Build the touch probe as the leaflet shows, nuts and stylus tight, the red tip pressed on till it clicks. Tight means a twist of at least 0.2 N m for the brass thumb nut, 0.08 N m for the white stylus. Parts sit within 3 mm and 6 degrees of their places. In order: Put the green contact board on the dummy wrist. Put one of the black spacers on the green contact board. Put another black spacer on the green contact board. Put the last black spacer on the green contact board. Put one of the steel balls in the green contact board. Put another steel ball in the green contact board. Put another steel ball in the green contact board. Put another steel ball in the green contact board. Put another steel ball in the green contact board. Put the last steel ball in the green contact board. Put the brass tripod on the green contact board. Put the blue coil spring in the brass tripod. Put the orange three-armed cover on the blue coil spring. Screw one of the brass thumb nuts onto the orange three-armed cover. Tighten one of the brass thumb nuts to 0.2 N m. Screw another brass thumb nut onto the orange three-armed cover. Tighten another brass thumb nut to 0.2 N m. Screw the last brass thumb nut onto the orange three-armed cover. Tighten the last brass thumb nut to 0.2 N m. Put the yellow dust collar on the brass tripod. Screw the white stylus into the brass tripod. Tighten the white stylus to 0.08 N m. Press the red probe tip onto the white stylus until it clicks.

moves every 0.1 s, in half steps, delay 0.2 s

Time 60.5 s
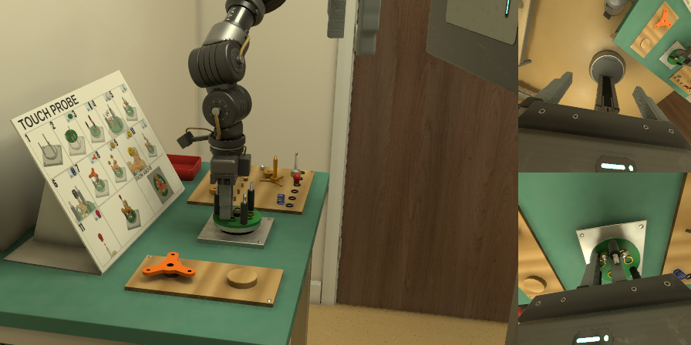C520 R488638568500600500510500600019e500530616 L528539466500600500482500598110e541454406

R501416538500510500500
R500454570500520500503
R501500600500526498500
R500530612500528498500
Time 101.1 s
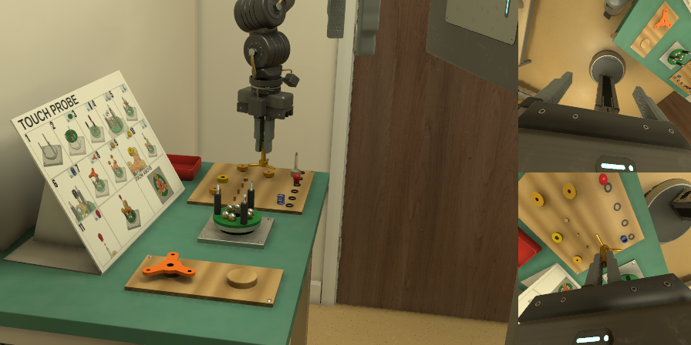C520 R504620609500600500590500457009e530521652 L528539466500600500482500598110e541454406

R466456389500458500500
R466458391500458500500e414478415
R469466396500460500500e418468409
R474490416500466500500
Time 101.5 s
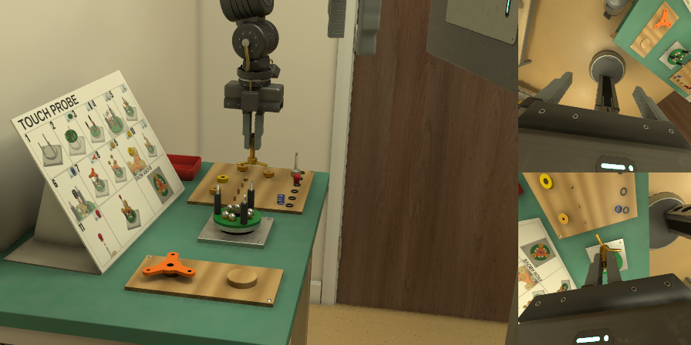C520 R498612588499600500599500485009e513518638 L528539466500600500482500598110e541454406

R482516437500474500500
R491536465500486500500
R495540484
R500528498
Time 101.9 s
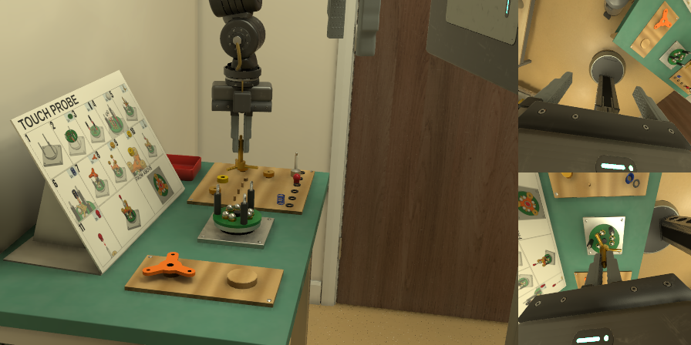C520 R493611572500600500600500506009e503518625 L528539466500600500482500598110e541454406

R500514500
hold
hold
hold
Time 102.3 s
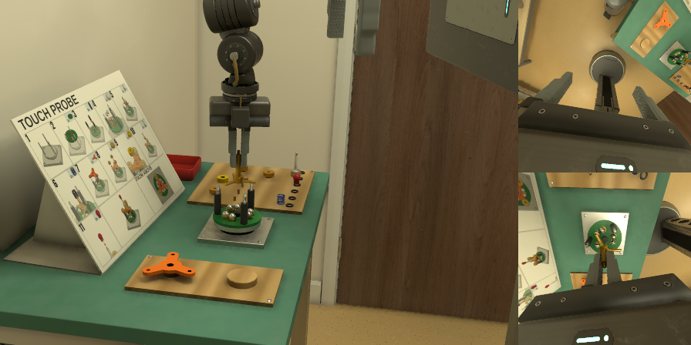C520 R493616571500600500600500507009e503520624 L528539466500600500482500598110e541454406

hold
R500514502
R502530502
R502546500
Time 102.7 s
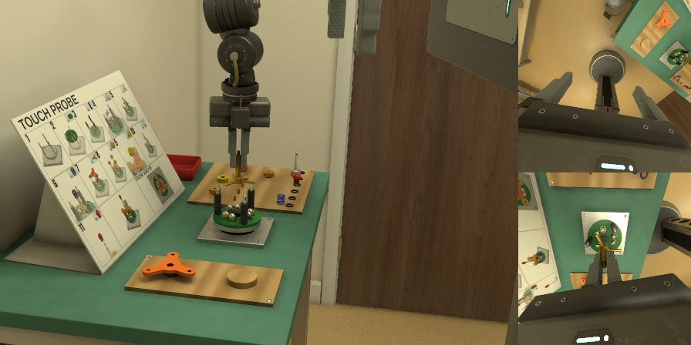C520 R493616571500600500600500507009e503521624 L528539466500600500482500598110e541454406

R502552498
R500552500
R500544500
R500532500
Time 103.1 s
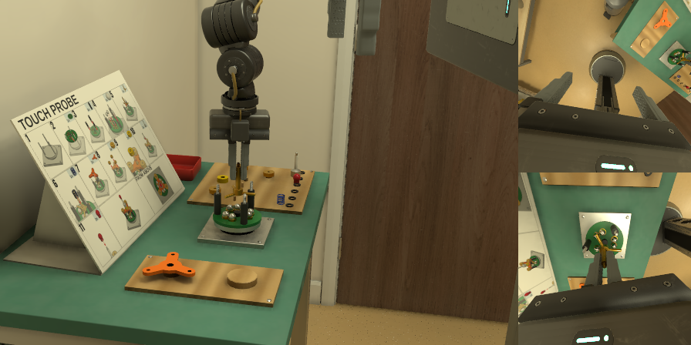C520 R493625571500600500600500507009e503527623 L528539466500600500482500598110e541454406

R500520500
R500510500
R500504500500498500510
R500502500500500500509
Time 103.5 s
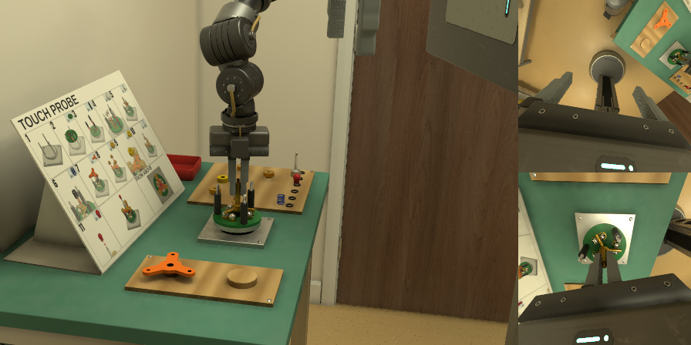C520 R493631571500600500600500507009e504530622 L528539466500600500482500598110e541454406

hold
hold
hold
hold
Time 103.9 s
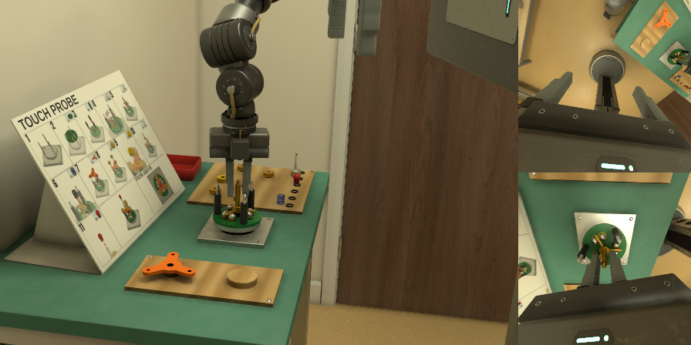C520 R493631571500600500600500507018e504530622 L528539466500600500482500598110e541454406

hold
hold
R500474500e496480500
R502446502e494458505
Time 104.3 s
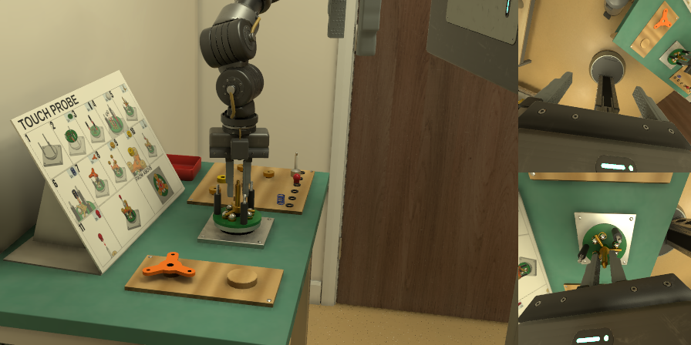C520 R493631571500600500600500507018e504530622 L528539466500600500482500598110e541454406

R505414506e500442518
R514408517500500500503
R530442543
R549494574500500500505
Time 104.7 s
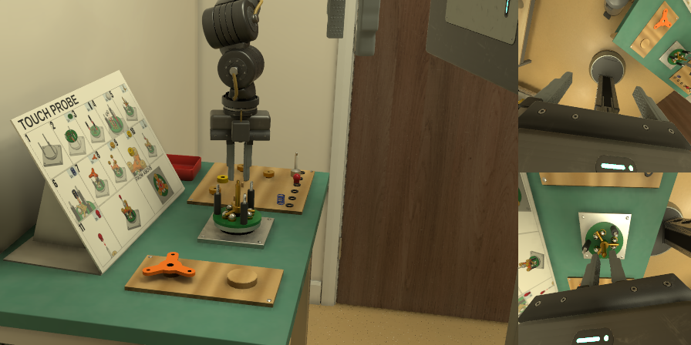C520 R494618572499600500600501507018e504521626 L528539466500600500482500598110e541454406

R562538591
R563554593
R562560591
R560560587500500498504
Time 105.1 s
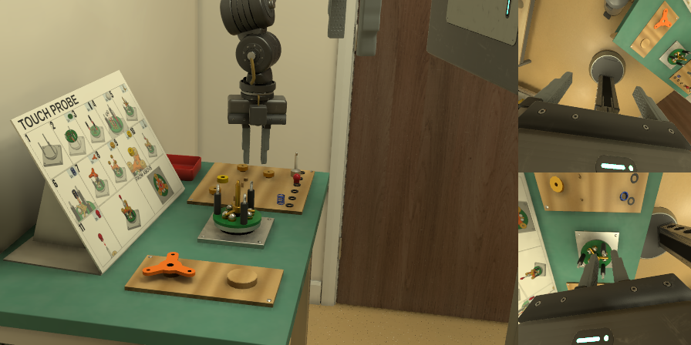C520 R504621587499600500600501507023e515522640 L528538466500600500482500598110e541454406

R553558576
R544558562e551514536
R528554542
R512546521
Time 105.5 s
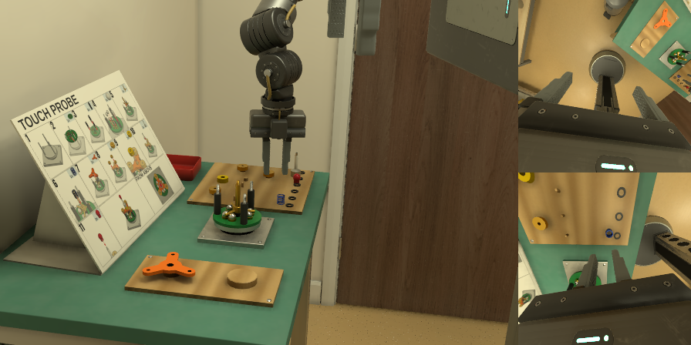C520 R514632602500600500600500507027e528526650 L528538466500600500482500598110e541454406

R503528506
hold
hold
hold
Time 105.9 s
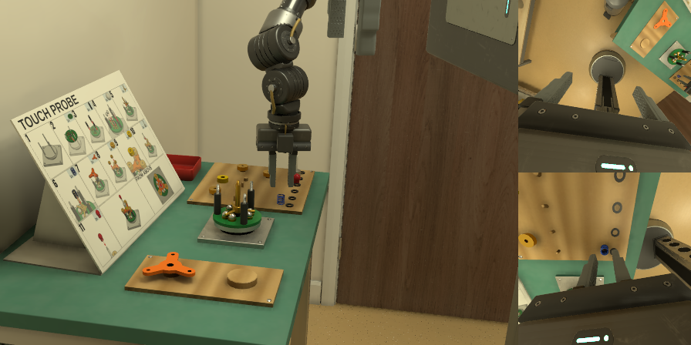C520 R516639605500600500600500507027e530529651 L528539466500600500482500598110e541454406

hold
hold
hold
hold
hold
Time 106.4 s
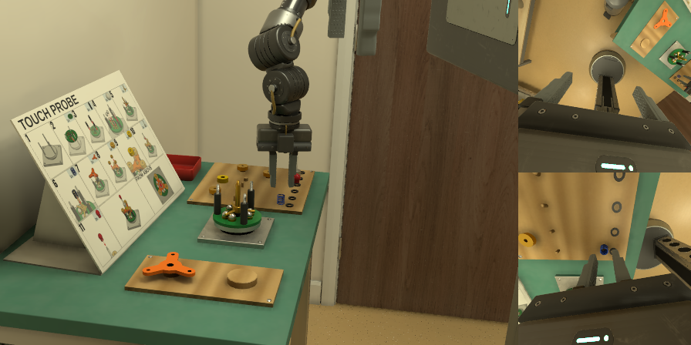C520 R516639605500600500600500507027e530529651 L528539466500600500482500598110e541454406

R500520500
R500540500
R500546500
R498534498
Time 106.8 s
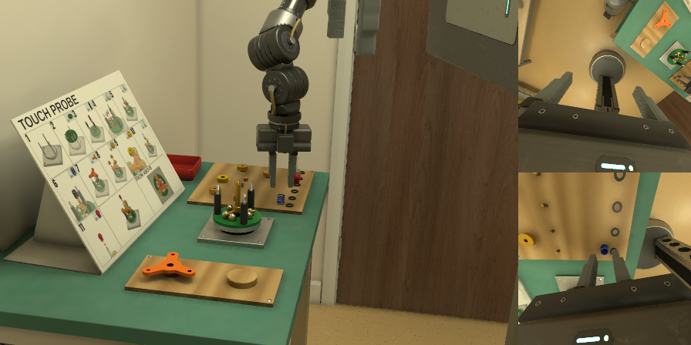C520 R516641605500600500600500507027e529531650 L528539466500600500482500598110e541454406

R500518500
hold
R502500500
hold
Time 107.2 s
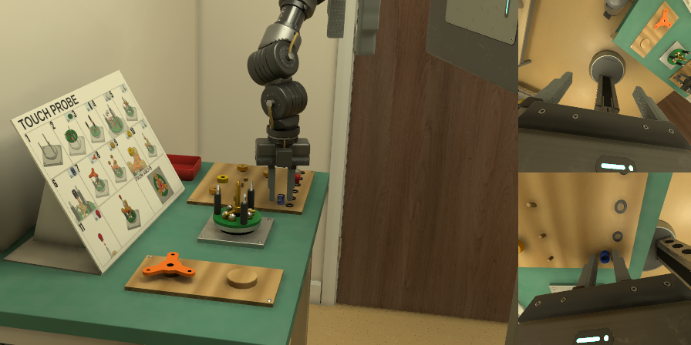C520 R516647605500600500600500507027e528533648 L528539466500600500482500598110e541454406

R500500500502500502486
hold
R500500500500500500500
hold
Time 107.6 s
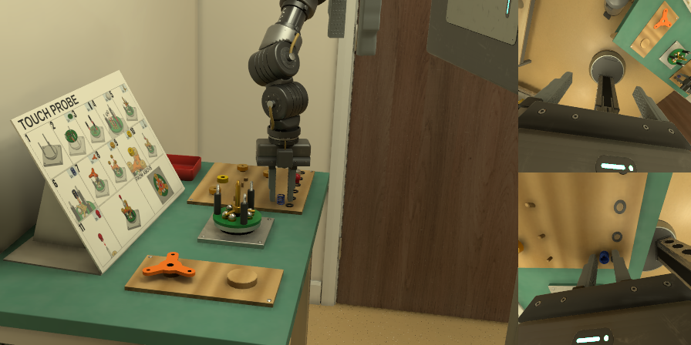C520 R516647605500600500600500507020e528533648 L528539466500600500482500598110e541454406

hold
hold
R500500500500500500496
hold
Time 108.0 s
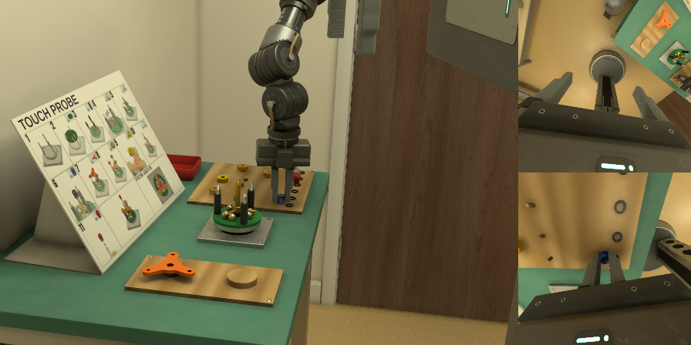C520 R516647605500600500600500507016e528533648 L528539466500600500482500598110e541454406

hold
R498474496
R493450489
R479428470
R467422449e460466478
R456416432
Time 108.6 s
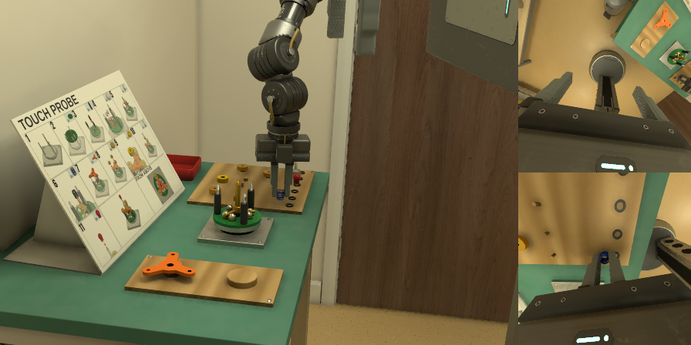C520 R514639603500600500600500507016e528530649 L528538466500600500482500598110e541454406

R449416426
R449416426502498498500
R451418428
R454418430
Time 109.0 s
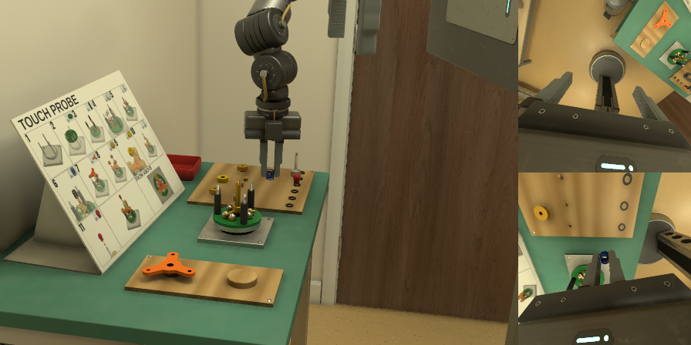C520 R507625591500600500600500507016e517523641 L528539466500600500482500598110e541454406

R454422430e445454443
R454444434e451466442
R461478441500500500500e459482447
R475518462
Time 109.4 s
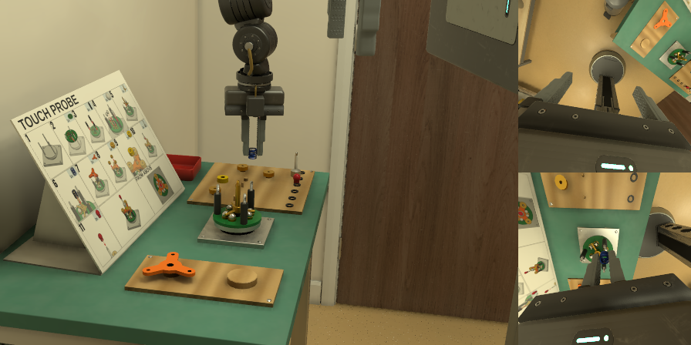C520 R498610578500600500600500508016e507515630 L528539466500600500482500598110e541454406

R486546481
R498556498
R500548502
R502530502
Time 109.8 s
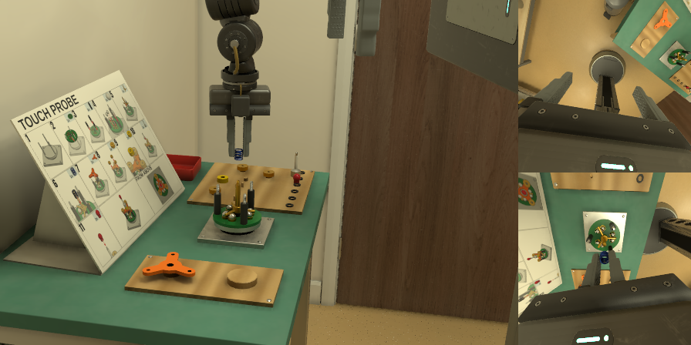C520 R493614571501600500600499508016e503519624 L528539466500600500482500598110e541454406

hold
hold
hold
hold
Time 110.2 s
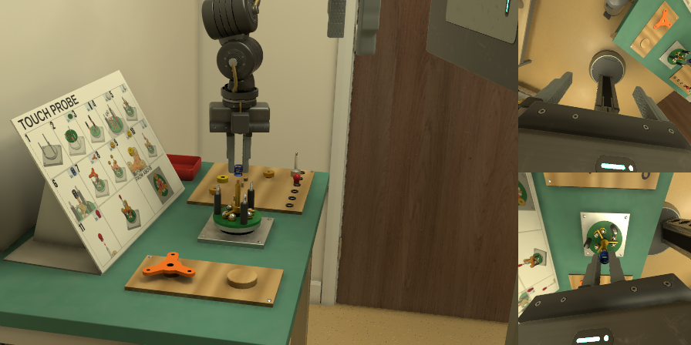C520 R493619571500600500600500508016e503522624 L528539466500600500482500598110e541454406

R500514502
R500530502
R502548500
R500556500
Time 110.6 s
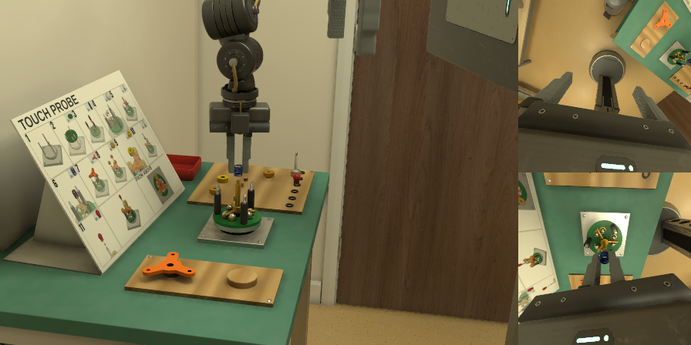C520 R493621571500600500600500508016e503523624 L528539466500600500482500598110e541454406

R500554498
R500546500
R500534500
R500524500
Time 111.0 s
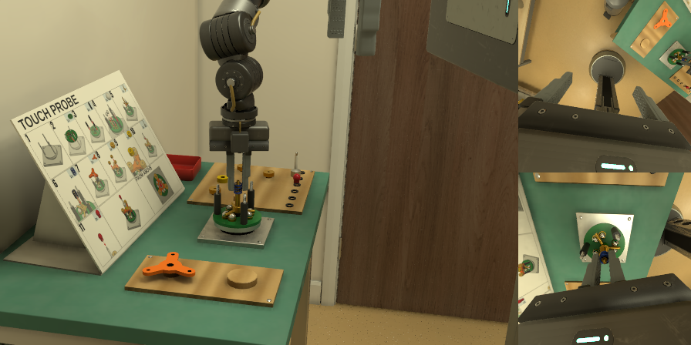C520 R493631571500600500600500508016e504530622 L528539466500600500482500598110e541454406

hold
R500504500500500500510
R502500500500500500507
hold
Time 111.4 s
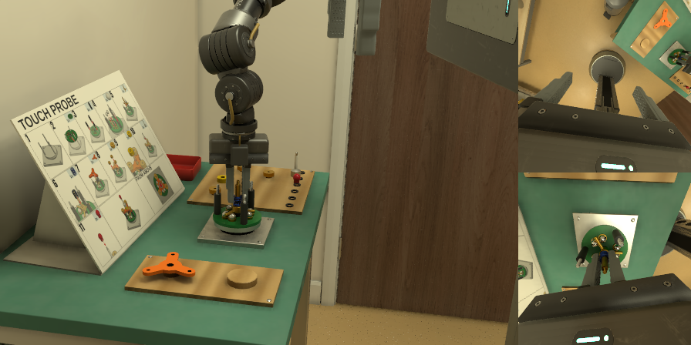C520 R493634571500600500600500508016e504532622 L528539466500600500482500598110e541454406

hold
hold
hold
hold
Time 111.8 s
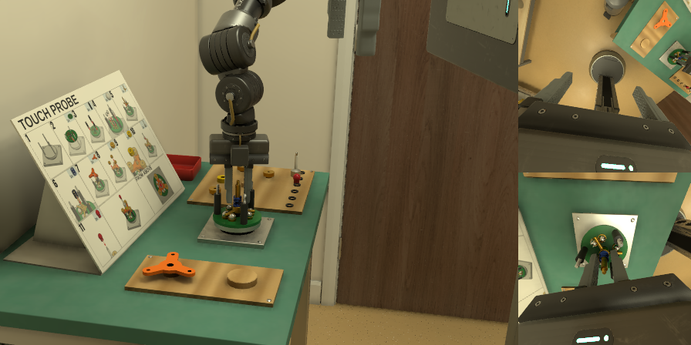C520 R493634571500600500600500508023e504532622 L528539466500600500482500598110e541454406

hold
R500476500e496480504
R500448498e495464509
R495418492e490446505
R494410482500496500503e488444497
R482436451500476500500e473460464
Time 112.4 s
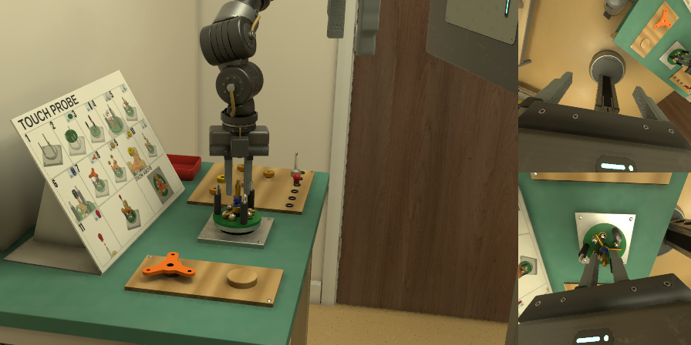C520 R493626571500600500600500508023e503527623 L528539466500600500482500598110e541454406

R471478418500454500500e457484424
R463516397502444498500e450508394
R458534393502444500500
R460540395500446500500
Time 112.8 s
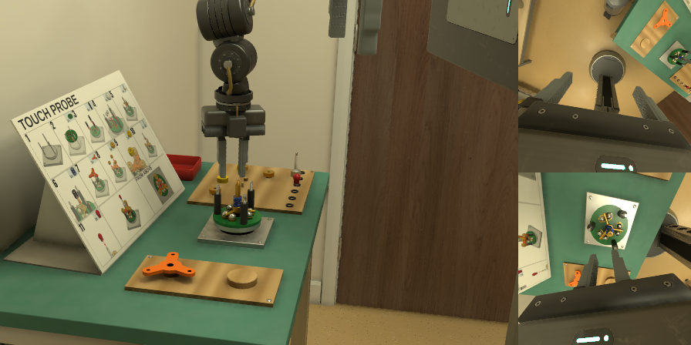C520 R488619558500600500595500531026e496522611 L528538466500600500482500598110e541454406

R463542397500446500503
R463538399498446500500
R463538399500446502500
R463538401498450502500
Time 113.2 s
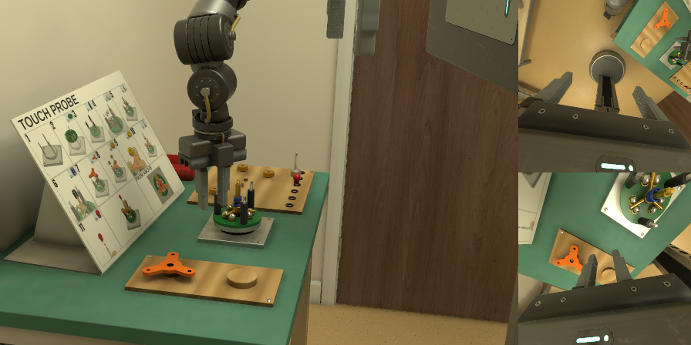C520 R481627538501600500578499562029e491527589 L528539466500600500482500598110e541454406

R466536409500454502500
R473528428500464500500
R481518449500474502500
R490508475498488502500
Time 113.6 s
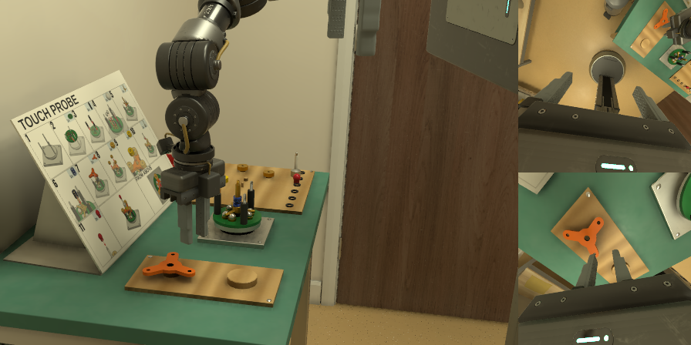C520 R474634520501600501554499584029e491531569 L528539466500600500482500598110e541454406

hold
hold
R500500502500500500500
hold
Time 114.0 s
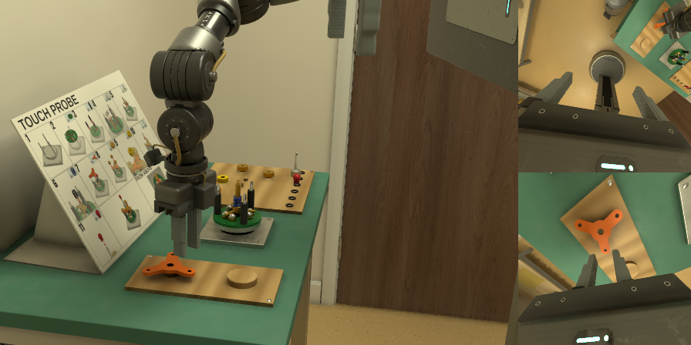C520 R473635518500600500551500586029e492532565 L528538466500600500482500598110e541454406

hold
hold
hold
hold
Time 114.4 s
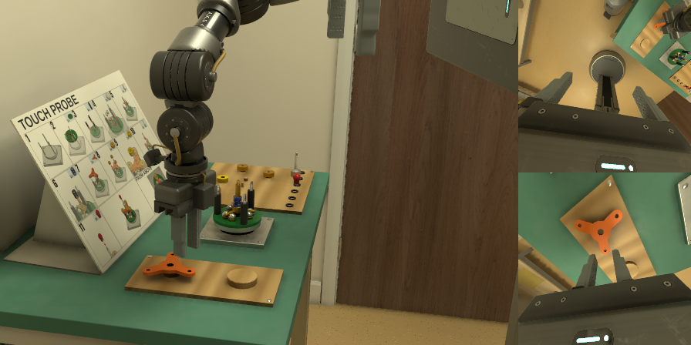C520 R473635518500600500551500586029e492532565 L528539466500600500482500598110e541454406

R500518500
R500534498502500500500
R502544498
R500540500
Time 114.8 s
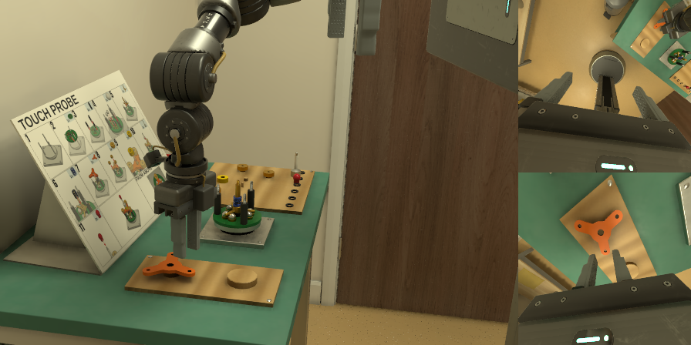C520 R473638518500600501551499586029e492534564 L528539466500600500482500598110e541454406

R500532500
R500524500
R500512500
hold
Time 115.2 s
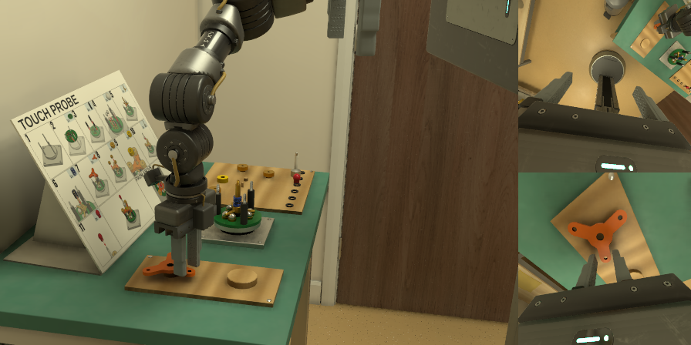C520 R473644517500600501550499586029e494539561 L528539466500600500482500598110e541454406

hold
R500500500500498500484
Re498492496
R500500502500500500500
hold
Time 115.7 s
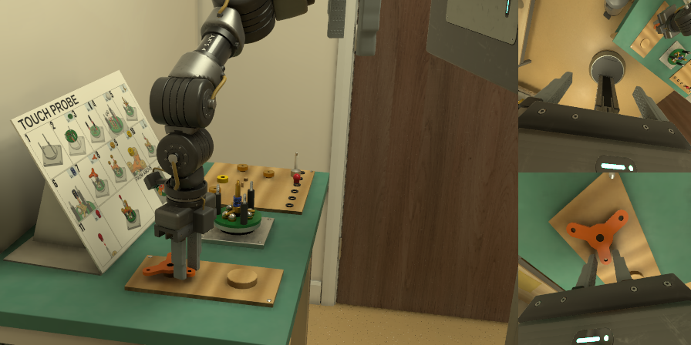C520 R473645518500600501550499587028e494539561 L528539466500600500482500598110e541454406

R500498500
hold
R500498500500500500490
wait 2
R502476504
R507450513500504500500
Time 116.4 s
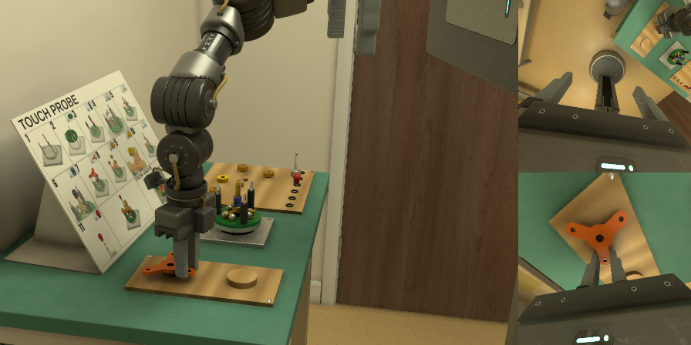C520 R473645518500600501550499586019e494538561 L528539466500600500482500598110e541454406

R520432540500518500500
R536432569500530500500
R544430588500538500500
R547432594500540498500
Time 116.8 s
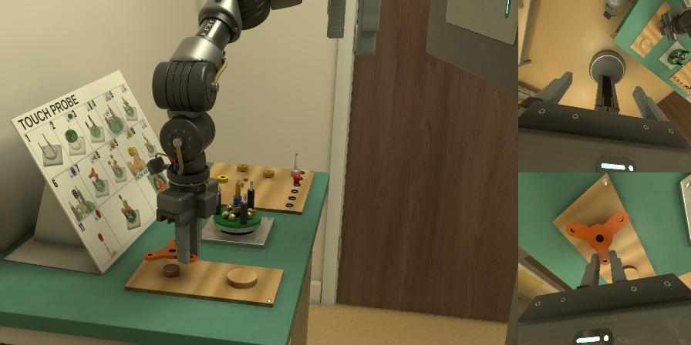C520 R475636522500600501556499583019e491531572 L528539465500600500482500598110e541454406

R549432594500540498500
R548432592500540498500e512454607
R548432592500540500500
R548434592500540498500
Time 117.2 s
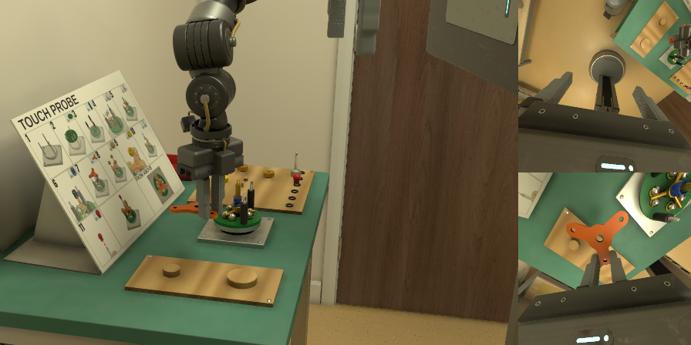C520 R484623540500600500575500566019e492524595 L528539466500600500482500598110e541454406

R546446588500540498500
R541466579500538498500
R529504558500526500500
R519538534
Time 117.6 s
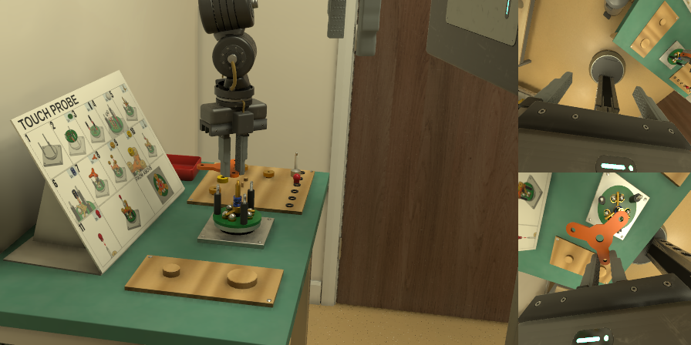C520 R493611557500600500590501544019e497517613 L528539466500600500482500598110e541455406

R509554515502504498500
R502548504
R500528500
R500512500
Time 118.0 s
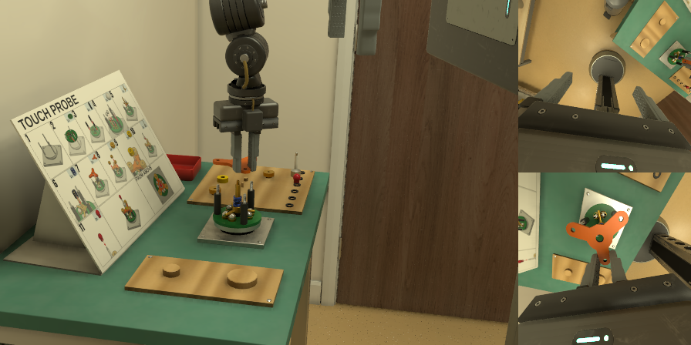C520 R496618563500600500593500536019e499522617 L528538466500600500482500598110e541454406

hold
hold
hold
R500512498
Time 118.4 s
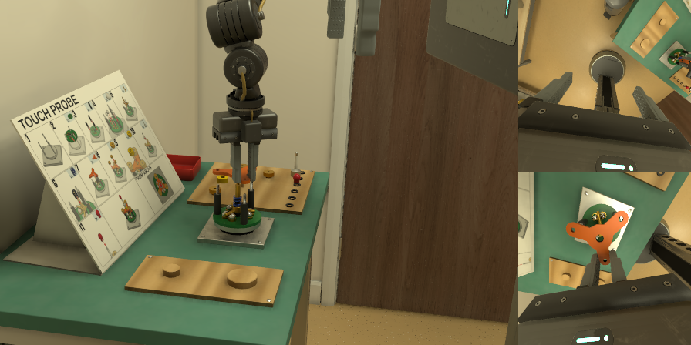C520 R496620563500600500593500536019e499524617 L528538466500600500482500598110e541454406

R500524500502500498500
R502530500
R502526502
R500522500
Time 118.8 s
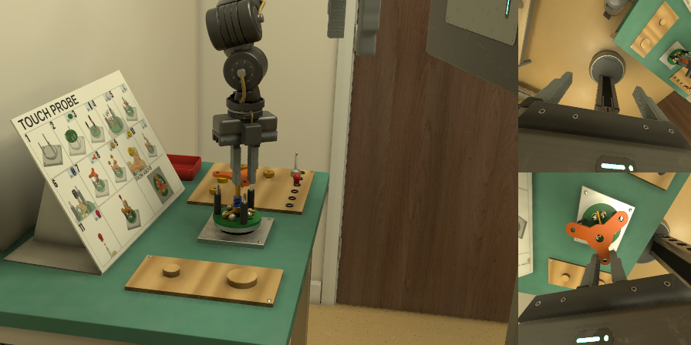C520 R496623563501600501593499536019e499526616 L528539466500600500482500598110e541454406

R500518500
hold
R500504500
hold
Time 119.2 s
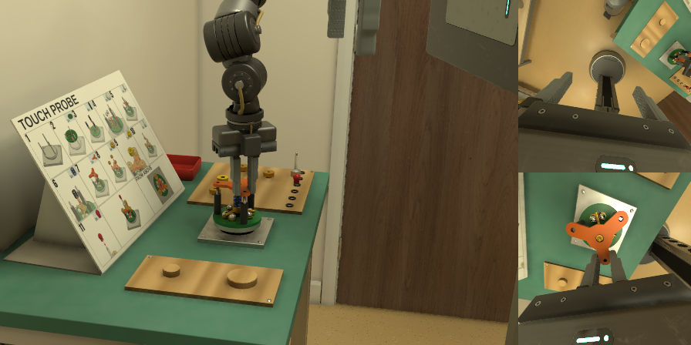C520 R496627563501600501593498536019e499528615 L528539466500600500482500598110e541454406

hold
R500506500e498496496
R500512500
R500516500
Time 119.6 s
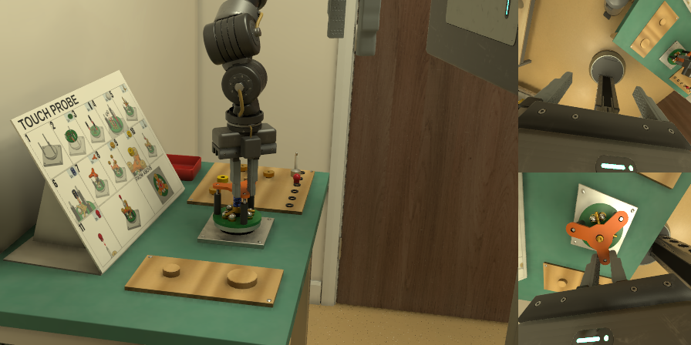C520 R496628563501600501593499536019e499528615 L528538466500600500482500598110e541454406

R502516500
R502512500
R502506500500502500510
R500500500500502500509
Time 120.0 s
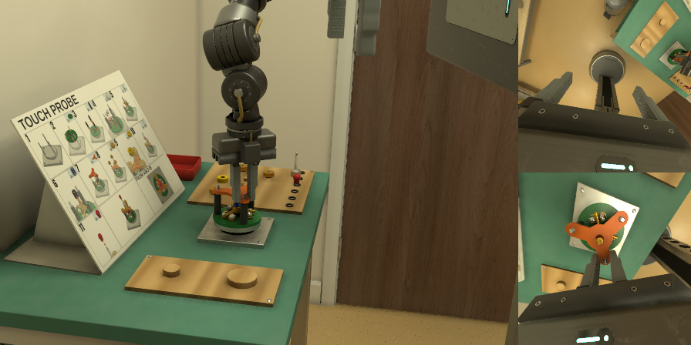C520 R496631563501600501593498536019e499530614 L528539466500600500482500598110e541454406

hold
hold
hold
hold
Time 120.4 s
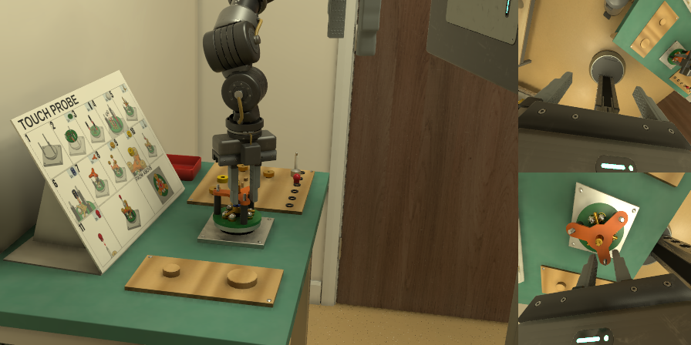C520 R496631563501600501594498535028e499530614 L528539466500600500482500598110e541454406

R500476500
R500450500
R498420504
R497410512500496500500
R488432543500474500500
R478470572500452500503
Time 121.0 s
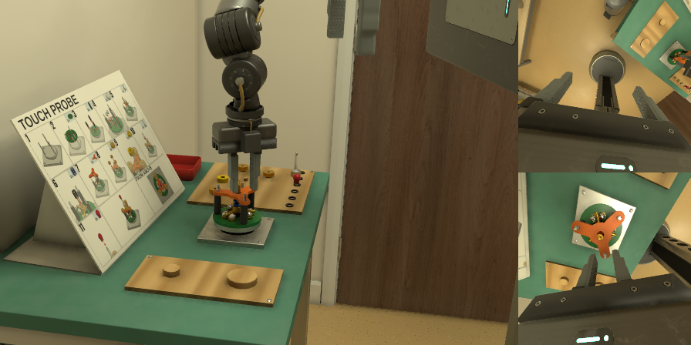C520 R496620563501600501594499535028e499522617 L528539466500600500482500598110e541454406

R471510597500438500500e542488570
R469532603498436500505e546496568
R469542605498436500500
R469542603498436502500
